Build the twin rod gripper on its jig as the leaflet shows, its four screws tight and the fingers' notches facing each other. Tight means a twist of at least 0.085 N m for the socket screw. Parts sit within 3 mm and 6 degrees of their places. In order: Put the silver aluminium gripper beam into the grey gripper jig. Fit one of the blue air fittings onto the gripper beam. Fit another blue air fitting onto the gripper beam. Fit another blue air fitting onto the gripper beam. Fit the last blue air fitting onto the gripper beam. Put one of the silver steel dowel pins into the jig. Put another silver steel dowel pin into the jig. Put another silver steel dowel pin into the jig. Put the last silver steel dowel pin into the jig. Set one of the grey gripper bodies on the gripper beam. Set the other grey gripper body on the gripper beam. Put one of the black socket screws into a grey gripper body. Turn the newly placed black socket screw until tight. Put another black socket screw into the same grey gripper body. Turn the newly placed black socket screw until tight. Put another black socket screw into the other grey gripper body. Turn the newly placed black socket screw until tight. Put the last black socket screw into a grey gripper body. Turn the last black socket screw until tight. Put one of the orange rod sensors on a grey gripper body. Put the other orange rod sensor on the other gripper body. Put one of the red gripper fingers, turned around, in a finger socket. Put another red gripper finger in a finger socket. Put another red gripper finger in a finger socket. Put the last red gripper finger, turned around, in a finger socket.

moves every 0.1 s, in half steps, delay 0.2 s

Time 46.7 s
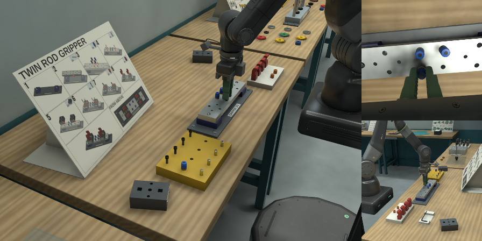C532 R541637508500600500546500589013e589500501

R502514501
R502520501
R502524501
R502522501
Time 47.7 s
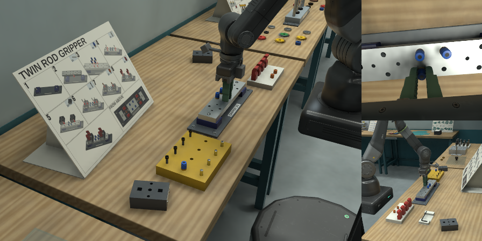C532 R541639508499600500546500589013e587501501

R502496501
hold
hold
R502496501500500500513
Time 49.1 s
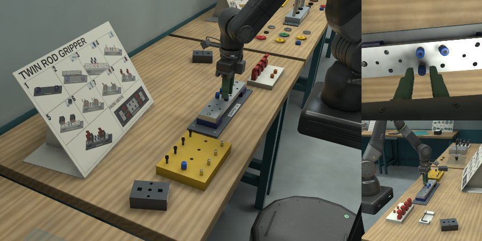C532 R540633507500600500546500589026e593498502

R464472409
R458482396
R455488393
R455494391
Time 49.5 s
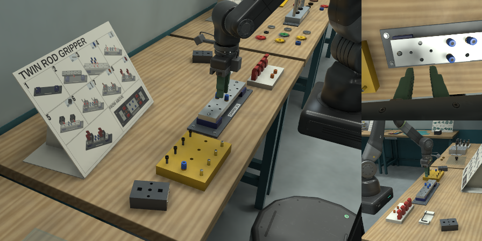C532 R532626488500600501546500589026e594498494

R455500391
R455504391
R456508394
R456512394
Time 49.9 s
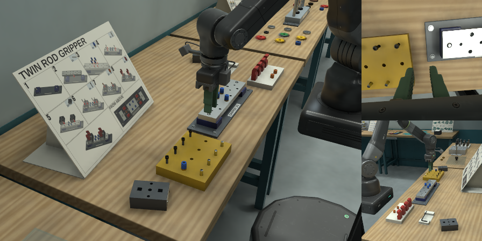C532 R522626464500600501546499589026e587505482

R456514394
R458522396
R460530401
R468538421
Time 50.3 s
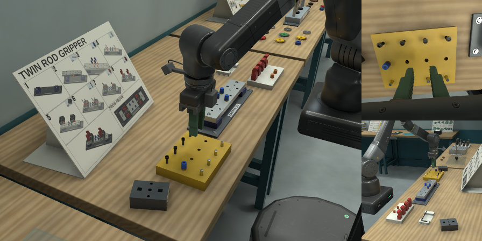C532 R512630440500600501546499589026e579515469

R480546453
R490544480
R498536493
R502524501
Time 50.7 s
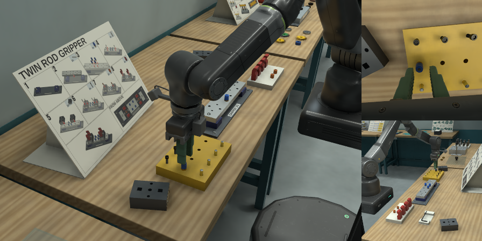C532 R506639427500600501546499589026e573525460

hold
hold
hold
hold
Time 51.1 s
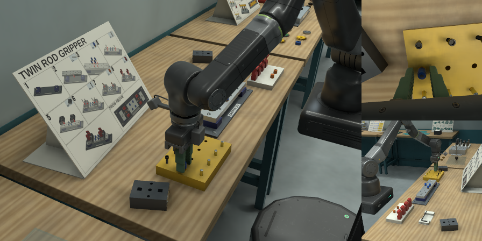C532 R506643427500600500546500589026e572527460

hold
hold
hold
R501498503500500500474
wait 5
R502488501
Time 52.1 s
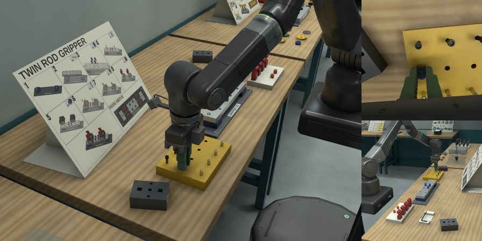C532 R506643428500600500546500589013e572527460

R504470501
R509454516
R519448543
R530450572
R540458592
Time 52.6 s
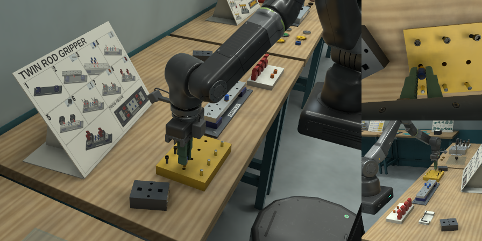C532 R507636430500600500546500589013e576520464

R545468602
R547474607
R547480607
R547484607
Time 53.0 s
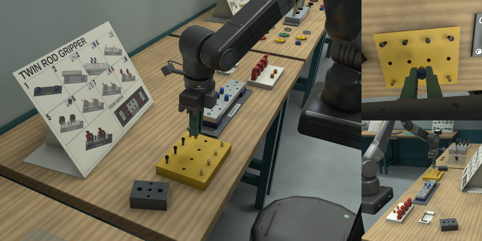C532 R516627450500600500546501589013e584508478

R547488609
R547490609
R547494607
R549498608
